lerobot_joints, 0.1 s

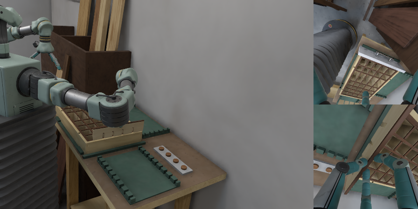R joints 86 100 -76 131 -114 109 115, 276 -438 152, 7 12 -99, 48 86 14, 21, tips 0 -4 146, 22 14 147, -22 14 148. L joints 102 43 -75 108 -127 138 43, 445 209 264, 0 0 -100, 89 45 0, 142, tips 0 109 127, 95 -55 129, -95 -55 129. Torso joints 383. Base. Camera -691 -1046 715, 85 38 -37, 44 -89 11
{"right_j1.pos": 85.9, "right_j2.pos": 100.2, "right_j3.pos": -76.4, "right_j4.pos": 130.6, "right_j5.pos": -114.4, "right_j6.pos": 109.2, "right_j7.pos": 115.2, "right_grip.pos": 15, "right_thumb_x.pos": 0.0, "right_thumb_y.pos": -4.4, "right_thumb_z.pos": 145.8, "right_index_x.pos": 21.7, "right_index_y.pos": 13.9, "right_index_z.pos": 147.0, "right_middle_x.pos": -21.6, "right_middle_y.pos": 13.6, "right_middle_z.pos": 147.7, "left_j1.pos": 101.7, "left_j2.pos": 43.0, "left_j3.pos": -75.3, "left_j4.pos": 108.1, "left_j5.pos": -127.0, "left_j6.pos": 138.4, "left_j7.pos": 42.7, "left_grip.pos": 100, "left_thumb_x.pos": 0.0, "left_thumb_y.pos": 109.2, "left_thumb_z.pos": 127.0, "left_index_x.pos": 94.9, "left_index_y.pos": -54.9, "left_index_z.pos": 129.0, "left_middle_x.pos": -94.9, "left_middle_y.pos": -54.8, "left_middle_z.pos": 129.0, "t1.pos": 383.0, "forward.pos": 0.0, "left.pos": 0.0, "turn_left.pos": 0.0}

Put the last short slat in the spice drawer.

{"right_j1.pos": 85.9, "right_j2.pos": 92.4, "right_j3.pos": -75.6, "right_j4.pos": 134.1, "right_j5.pos": -115.4, "right_j6.pos": 108.6, "right_j7.pos": 126.7, "right_grip.pos": 13, "right_thumb_x.pos": 0.0, "right_thumb_y.pos": 10.3, "right_thumb_z.pos": 137.1, "right_index_x.pos": 20.5, "right_index_y.pos": 0.6, "right_index_z.pos": 143.8, "right_middle_x.pos": -19.6, "right_middle_y.pos": -0.4, "right_middle_z.pos": 144.3, "left_j1.pos": 101.7, "left_j2.pos": 43.0, "left_j3.pos": -75.3, "left_j4.pos": 108.2, "left_j5.pos": -127.0, "left_j6.pos": 138.4, "left_j7.pos": 42.8, "left_grip.pos": 100, "left_thumb_x.pos": 0.0, "left_thumb_y.pos": 109.3, "left_thumb_z.pos": 126.9, "left_index_x.pos": 95.7, "left_index_y.pos": -55.5, "left_index_z.pos": 128.0, "left_middle_x.pos": -95.7, "left_middle_y.pos": -55.4, "left_middle_z.pos": 128.0, "t1.pos": 383.0, "forward.pos": 0.0, "left.pos": 0.0, "turn_left.pos": 0.0}
